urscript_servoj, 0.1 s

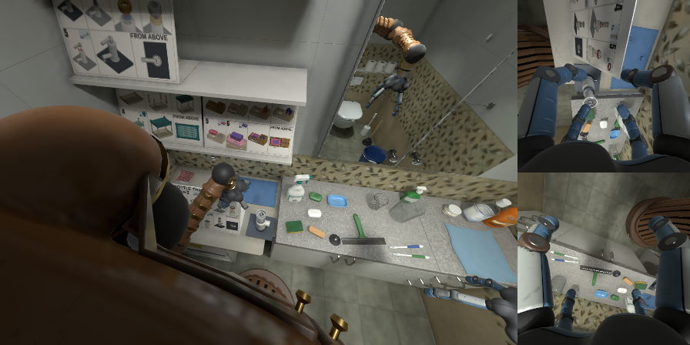R joints 105 76 -99 133 74 -93 -61, 389 -507 478, 0 0 -100, 0 100 0, 195, tips 0 -110 179, 109 0 179, 0 109 179, -109 0 179. L joints -36 -29 43 143 16 -109 -100, 374 355 348, 18 7 -98, 26 96 12, 90, tips 0 55 179, 55 0 179, 0 -54 179, -55 0 179. Torso joints 687. Base. Head 33 54. Camera 94 37 1122, 49 32 -81, 54 -84 0
servoj([1.8346, 1.3319, -1.7309, 2.3244, 1.2900, -1.6201, -1.0676]) # right
rq_move(0) # right
set_thumb([0.000, -0.110, 0.179]) # right
set_index([0.109, 0.000, 0.179]) # right
set_middle([0.000, 0.109, 0.179]) # right
set_ring([-0.109, 0.000, 0.179]) # right
servoj([-0.6302, -0.5095, 0.7440, 2.4966, 0.2831, -1.8966, -1.7411]) # left
rq_move(138) # left
set_thumb([0.000, 0.055, 0.179]) # left
set_index([0.055, 0.000, 0.179]) # left
set_middle([0.000, -0.054, 0.179]) # left
set_ring([-0.055, 0.000, 0.179]) # left
set_torso([0.687])
set_base([0.000, 0.000, 0.0000])
set_head([0.5743, 0.9439])

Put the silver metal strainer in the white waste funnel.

servoj([1.8348, 1.3321, -1.7310, 2.3253, 1.2897, -1.6204, -1.0668]) # right
servoj([-0.6221, -0.5203, 0.7397, 2.5030, 0.2816, -1.8867, -1.7360]) # left
set_index([0.055, 0.000, 0.178]) # left
set_base([0.000, 0.000, 0.0001])
